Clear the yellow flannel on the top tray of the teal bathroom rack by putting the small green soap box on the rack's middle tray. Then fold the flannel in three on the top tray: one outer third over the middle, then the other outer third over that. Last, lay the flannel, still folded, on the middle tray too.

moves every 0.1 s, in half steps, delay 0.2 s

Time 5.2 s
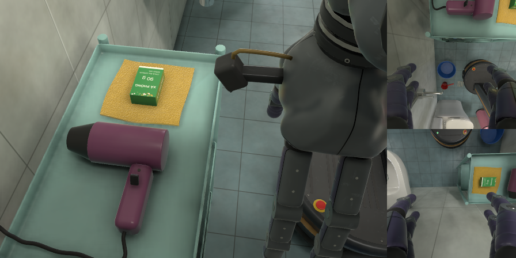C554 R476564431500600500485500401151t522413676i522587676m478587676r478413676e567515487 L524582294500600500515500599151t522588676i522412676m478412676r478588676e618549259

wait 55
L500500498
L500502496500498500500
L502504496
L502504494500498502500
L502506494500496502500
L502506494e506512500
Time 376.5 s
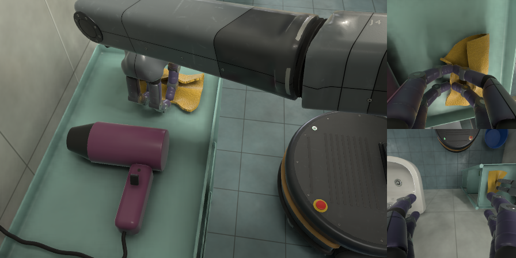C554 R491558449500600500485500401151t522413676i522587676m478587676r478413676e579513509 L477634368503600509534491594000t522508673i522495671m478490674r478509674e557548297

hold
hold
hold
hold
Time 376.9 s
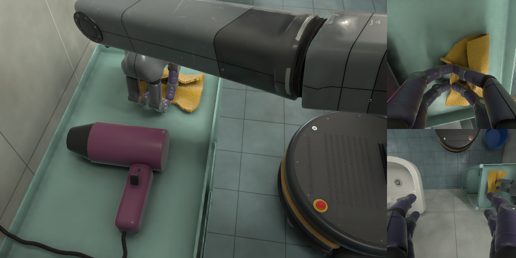C554 R491558449500600500485500401151t522413676i522587676m478587676r478413676e579513509 L477634368503600509534491594000t522508673i522495671m478490674r478509674e557548297

hold
L502498500
L502492502
L500488502498500500500
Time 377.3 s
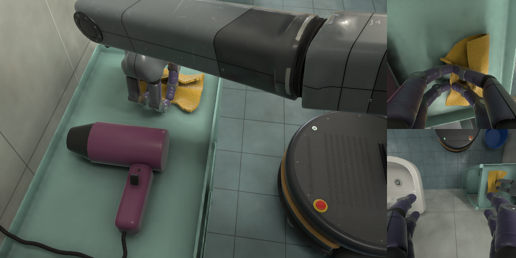C554 R491558449500600500485500401151t522413676i522587676m478587676r478413676e579513509 L477634368503600509534491594000t522508673i522495671m478490674r478509674e557548297

L500484502496500500500
L502482504490500502500
L502482508486500504500
L502488506490500504500
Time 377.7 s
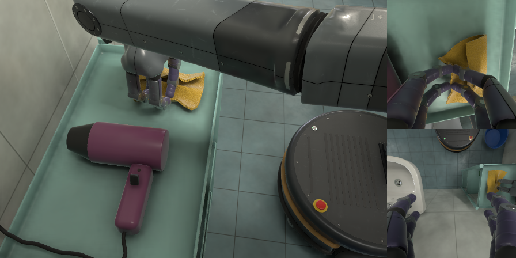C554 R491558449500600500485500401151t522413676i522587676m478587676r478413676e579513509 L478631369503600507534492594000t522508673i522495671m478490674r478509674e556547297

hold
hold
L500498500
hold
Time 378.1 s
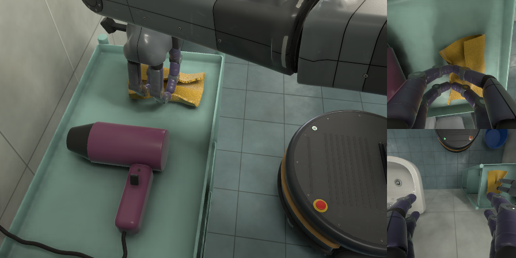C554 R491558449500600500485500401151t522413676i522587676m478587676r478413676e579513509 L478629369500600500534500594000t522508673i522495671m478490674r478509674e555545299

hold
hold
L500498502
hold
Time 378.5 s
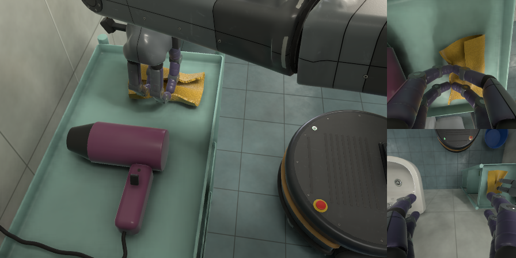C554 R491558449500600500485500401151t522413676i522587676m478587676r478413676e579513509 L478629370500600501534499594000t522508673i522495671m478490674r478509674e555545299

hold
hold
L500490496500496500500
L498480492498494500500
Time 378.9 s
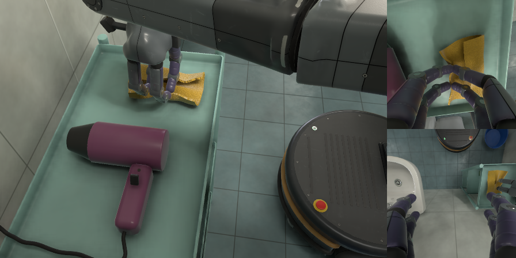C554 R491558449500600500485500401151t522413676i522587676m478587676r478413676e579513509 L478629370500600501534499594000t522508673i522495671m478490674r478509674e555545299

L498476492498492500500
L500478496496492500500
L502478502494490502500
L502480508492490502500
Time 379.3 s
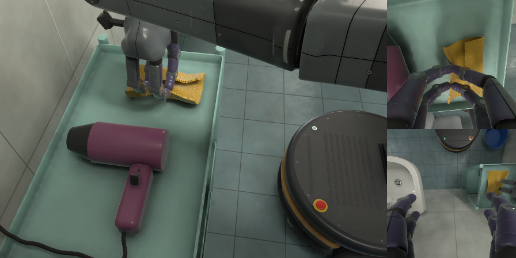C554 R491558449500600500485500401151t522413676i522587676m478587676r478413676e579513509 L478625369500600500530500595000t522508673i522495671m478490674r478509674e555544298

L502482516488492502500
L502486520486494502500
L502492516t500483492
Lt500503503i500494505m500496502r500504502
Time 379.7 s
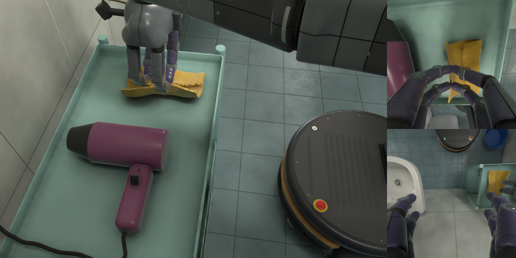C554 R491558449500600500485500401151t522413676i522587676m478587676r478413676e579513509 L478621370498600494523506597000t522508673i522495671m478490674r478509674e554541301

Lt500501503i500496505
Lt500500502i500497504r500504502
Lt500496500i500502501
Lt500495500i500505500
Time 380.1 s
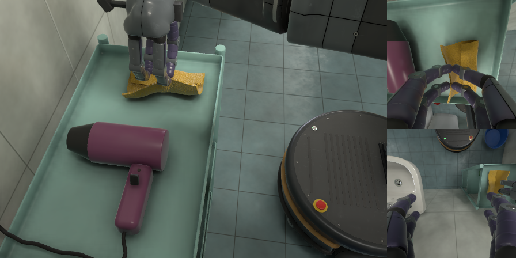C554 R491558449500600500485500401151t522413676i522587676m478587676r478413676e579513509 L478620371498599490522510597000t522510676i522492675m478488675r478511675e553540303

Lt500495500i500506500
Lt501494499i500506499
Lt501495497i500507496m500506498r500494498
Lt500495497i500507496r500493498
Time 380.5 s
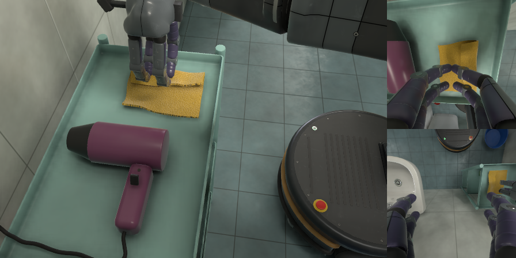C554 R491558449500600500485500401151t522413676i522587676m478587676r478413676e579513509 L478620372498599490522510597000t522508677i522492677m478486676r478513676e553540303

hold
hold
Lt500496498i500506497m500502500
hold
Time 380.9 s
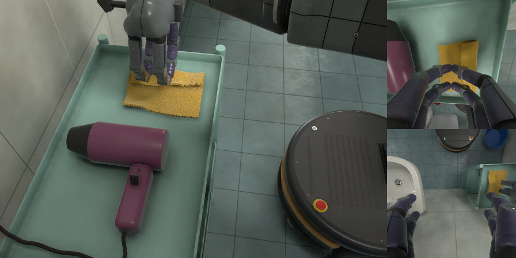C554 R491558449500600500485500401151t522413676i522587676m478587676r478413676e579513509 L478620372498599490522510597000t522507676i522492677m478491674r478508674e553540303

hold
hold
Lt500497498i500505497
hold
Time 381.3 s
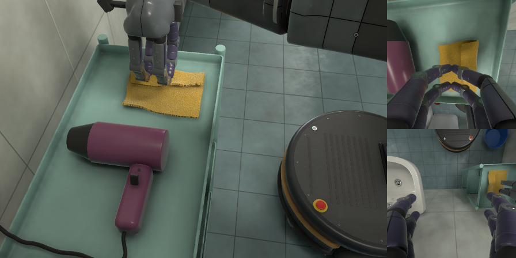C554 R491558449500600500485500401151t522413676i522587676m478587676r478413676e579513509 L478620372498599490522510597000t522507676i522492676m478491675r478508675e553540303

Li500505498
hold
hold
Li500505498
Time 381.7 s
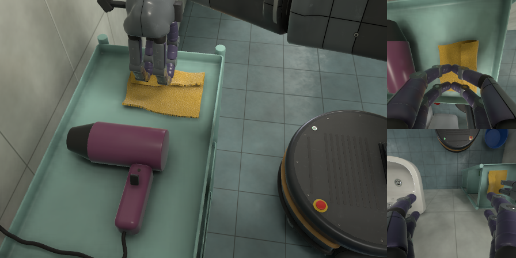C554 R491558449500600500485500401151t522413676i522587676m478587676r478413676e579513509 L478620372498599490522510597000t522508676i522492676m478491675r478508675e553540303

hold
hold
hold
Lt500498498i500504498
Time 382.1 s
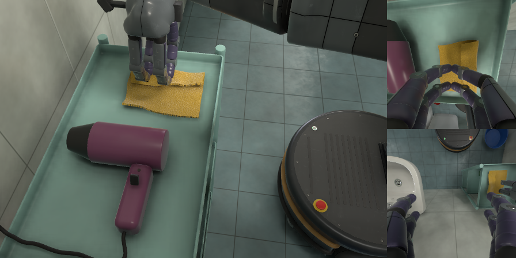C554 R491558449500600500485500401151t522413676i522587676m478587676r478413676e579513509 L478620372498599490522510597000t522508676i522492676m478491675r478508675e553540303

hold
hold
Lt500497499
hold
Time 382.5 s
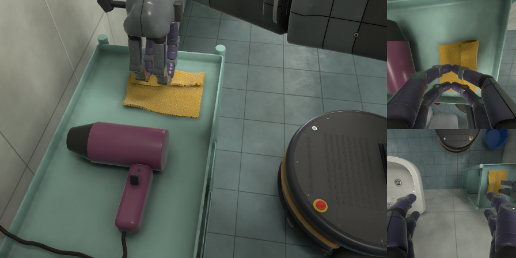C554 R491558449500600500485500401151t522413676i522587676m478587676r478413676e579513509 L478620372498599490522510597000t522508675i522492676m478491675r478508675e553540303

hold
hold
hold
Lt500498499
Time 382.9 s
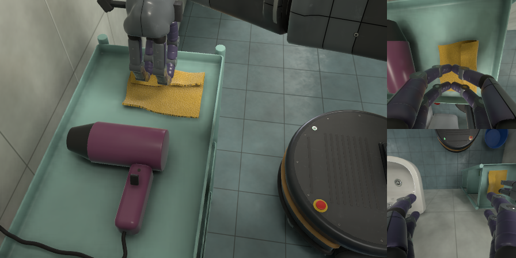C554 R491558449500600500485500401151t522413676i522587676m478587676r478413676e579513509 L478620372498599490522510597000t522508675i522492676m478491675r478508675e553540303

L502500496t500501500i500500499m500499500r500501500
L502500492502502500500t500513501i500487501m500489501r500511501
L502502488506502500500t500524500i500475501m500480501r500521501
L504504486506502498500t500524500i500474501m500479501r500522501
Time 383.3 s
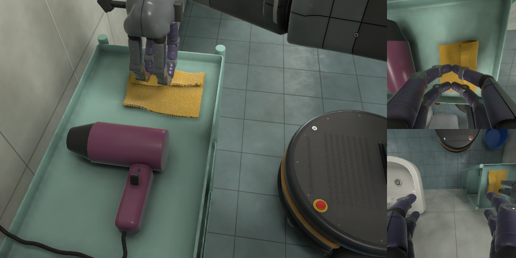C554 R491558449500600500485500401151t522413676i522587676m478587676r478413676e579513509 L478620371498599490522510597000t522509675i522492675m478491675r478508675e553540303

L504508484506502498500i500483500
L504512486506502500500t500505500r500508500
L504514484506502500500i500498500m500497500
L504516486508504498500t500499500
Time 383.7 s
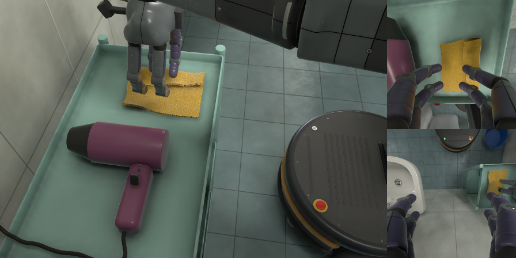C554 R491558449500600500485500401151t522413676i522587676m478587676r478413676e579513509 L479621369499600494524506597047t522534676i522468676m478470676r478529676e555541299

L504518486i500501500
L504520484506502500500
L504520488506502500500t500499500
L502518490504502498500
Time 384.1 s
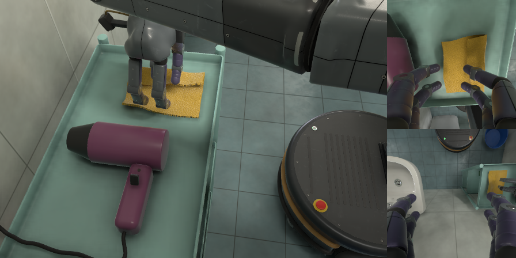C554 R491558449500600500485500401151t522413676i522587676m478587676r478413676e579513509 L479625365500600499526501597049t522534676i522466676m478468676r478532676e557543296

L500520496t500499500
L500524500
L502522502
L500518500
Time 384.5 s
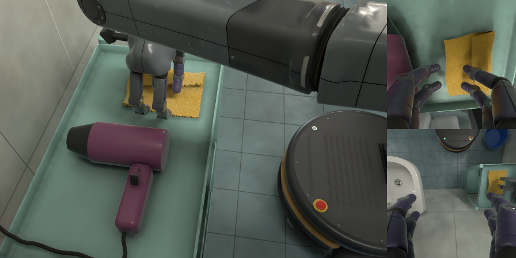C554 R491558449500600500485500401151t522413676i522587676m478587676r478413676e579513509 L480629363500600502527498596047t522533676i522466676m478468676r478532676e559545294

L500512498
L500510498
L500508500
L500508500i500501500
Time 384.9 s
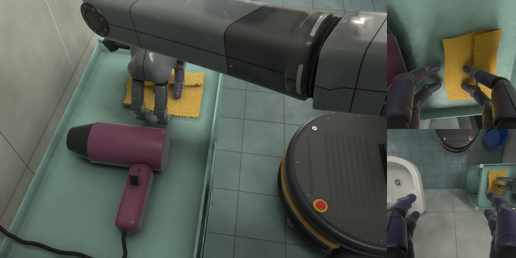C554 R491558449500600500485500401151t522413676i522587676m478587676r478413676e579513509 L480633364501600502527498596047t522533676i522466676m478468676r478533676e558547294

hold
hold
L500508500t500498501i500503500m500502500r500498501
L502508502t500495499i500509498m500508498r500493499
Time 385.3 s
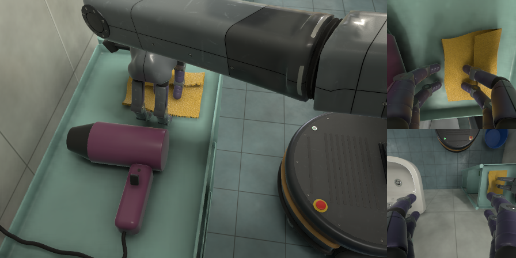C554 R491558449500600500485500401151t522413676i522587676m478587676r478413676e579513509 L480633364500600502527498596047t522533676i522466676m478468676r478532675e558547294

L502508504500500500500t500487497i500521494m500521494r500481495
L502508504t500478493i500532488m500532488r500469489
L502506504t500478492i500530487m500531487r500469488
L502504506t500484494i500520492m500520492r500479492
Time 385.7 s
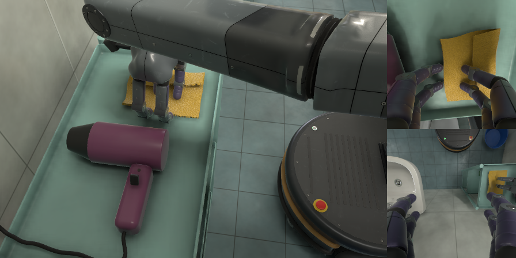C554 R491558449500600500485500401151t522413676i522587676m478587676r478413676e579513509 L480634364500600503527497596033t522527675i522475674m478475674r478526674e558547295

L502500506500500500500t500493499i500508499m500512497r500488497
L502500506t500496500i500504501m500509499r500491498
L502502506r500491498
L502504506502500500500t500495499i500505499m500510498
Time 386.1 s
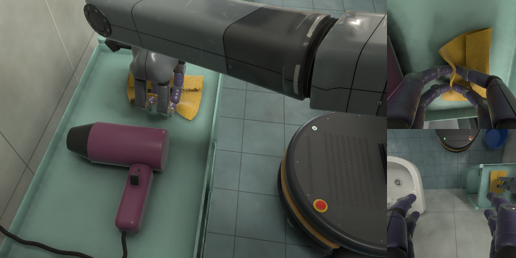C554 R491558449500600500485500401151t522413676i522587676m478587676r478413676e579513509 L480634365501600502527498596000t522513671i522494668m478490670r478511670e558548295

L502504508i500505499m500509498r500490497
L502504506t500495499i500504500m500508498r500491498
L502504504t500496499i500503500m500507498r500492498
Lt500498500i500500501m500504500r500495499
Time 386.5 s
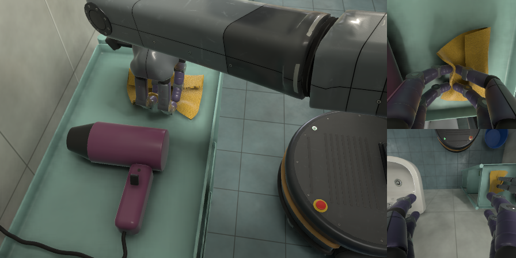C554 R491558449500600500485500401151t522413676i522587676m478587676r478413676e579513509 L481634367501600503527497596001t522513673i522493671m478490672r478512672e558548295

Lt500499501i500498502m500502501r500497500
Lt500501501i500496502m500500501r500499501
Li500496502m500499501r500500501
hold
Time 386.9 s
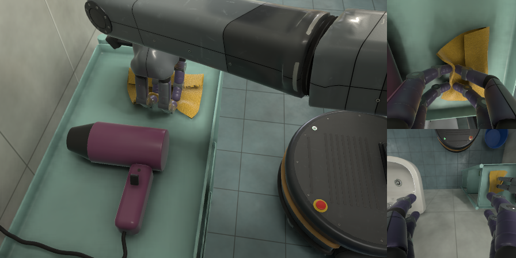C554 R491558449500600500485500401151t522413676i522587676m478587676r478413676e579513509 L481634367501600503527497596002t522513674i522492672m478490673r478513674e558548295

Lt500501501i500498501m500499501
Lt500502501i500498501m500498502r500501501
Li500498501
Lr500502501
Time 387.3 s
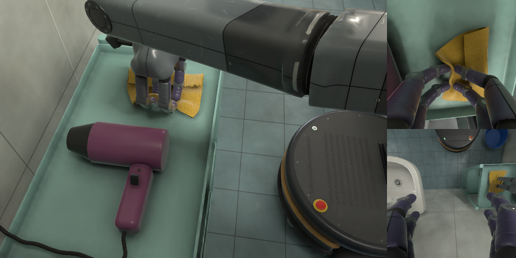C554 R491558449500600500485500401151t522413676i522587676m478587676r478413676e579513509 L481634367501600503527497596005t522513674i522488674m478489674r478513674e558548295

hold
Lm500499500
Lt500502501i500499500
hold
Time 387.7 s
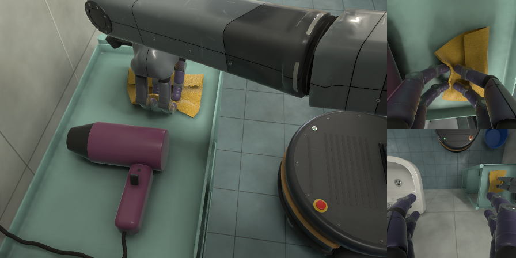C554 R491558449500600500485500401151t522413676i522587676m478587676r478413676e579513509 L481634367501600503527497596007t522513674i522487675m478487675r478513674e558548295

hold
hold
hold
hold
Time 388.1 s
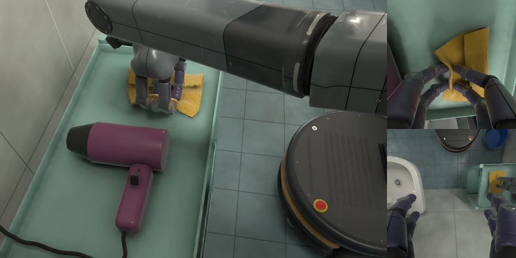C554 R491558449500600500485500401151t522413676i522587676m478587676r478413676e579513509 L481634367501600504527496596008t522514675i522486675m478486675r478513674e558548295

hold
hold
hold
hold
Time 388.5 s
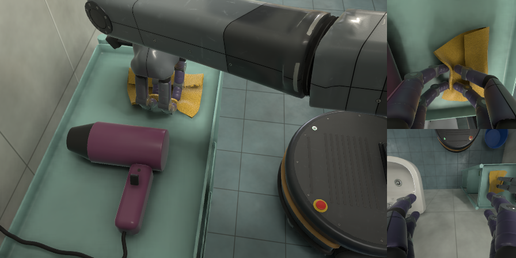C554 R491558449500600500485500401151t522413676i522587676m478587676r478413676e579513509 L481634367500600504527496596008t522514675i522486675m478486675r478513674e558548295

hold
hold
hold
hold
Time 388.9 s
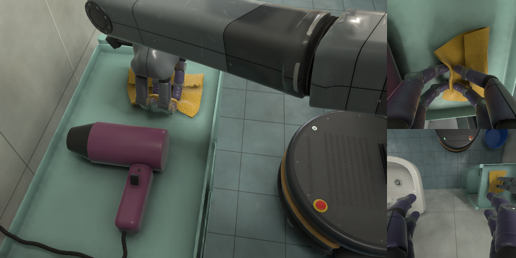C554 R491558449500600500485500401151t522413676i522587676m478587676r478413676e579513509 L481634367500600504527496596008t522514675i522486675m478486675r478513674e558548295

hold
hold
hold
hold
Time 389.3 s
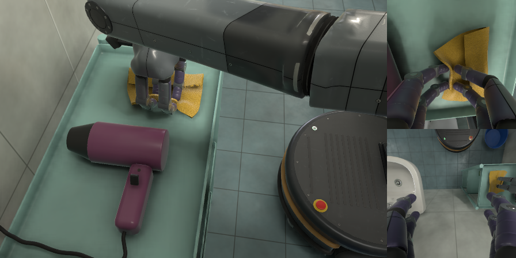C554 R491558449500600500485500401151t522413676i522587676m478587676r478413676e579513509 L481634367500600504527496596008t522514675i522486675m478486675r478513674e558548295

hold
Li500501500m500501500r500501501
Lt500495498i500510496m500511496r500492497
Lt500487494i500521490m500522490r500481491
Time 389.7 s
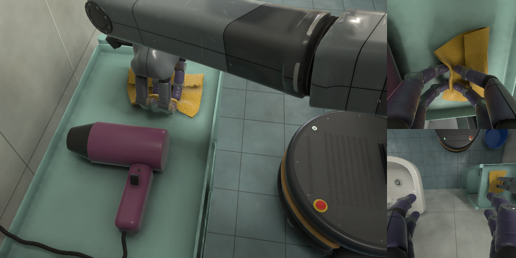C554 R491558449500600500485500401151t522413676i522587676m478587676r478413676e579513509 L481634367500600504527496596008t522514675i522486675m478486675r478513674e558548295

Lt500480490i500530484m500531483r500471484
Lt500481491r500472485
hold
L500502500r500473486
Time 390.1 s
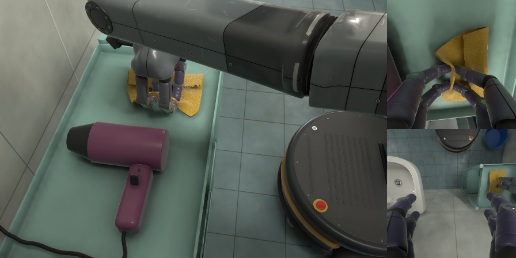C554 R491558449500600500485500401151t522413676i522587676m478587676r478413676e579513509 L481634367501600504527496596000t522511673i522491673m478490674r478510673e558548295

Lm500529484
L500500500
L500496500
L500490500
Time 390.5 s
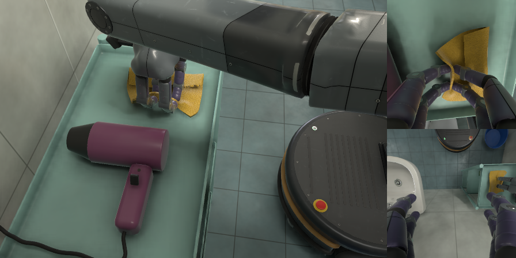C554 R491558449500600500485500401151t522413676i522587676m478587676r478413676e579513509 L481634367501600504527496596000t522510674i522491673m478490674r478510673e558548295

L500482502498498500500i500527485r500472486
L502478504494496502500
L502478508490496502500
L502480510486494502500
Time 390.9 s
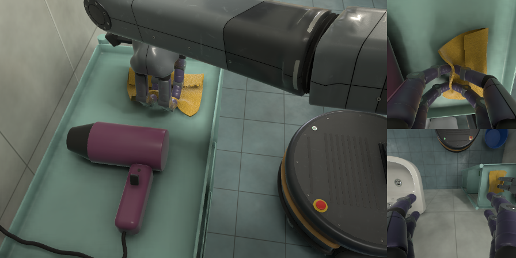C554 R491558449500600500485500401151t522413676i522587676m478587676r478413676e579513509 L481632367501600503526497596000t522510674i522491673m478491674r478510673e558547295

L500488508490496502500t500481491i500528485
L500496504
L500498500m500529484
Lr500473485
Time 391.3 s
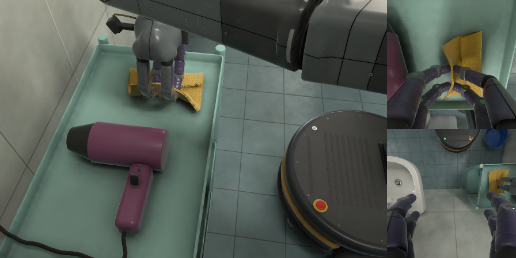C554 R491558449500600500485500401151t522413676i522587676m478587676r478413676e579513509 L481628369499600495523505597000t522510674i522491673m478491674r478508673e556544298

Lt500481490i500529484m500529484
hold
hold
hold
